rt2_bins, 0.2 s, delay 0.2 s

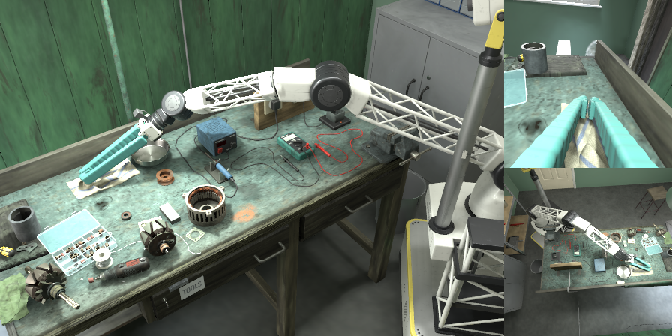R -230 1454 48, -39 76 -52, 89 46 -1, 1. Camera -1452 581 1199, 75 17 -64, 20 -98 -3

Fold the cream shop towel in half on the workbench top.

0 126 140 124 129 130 125 255
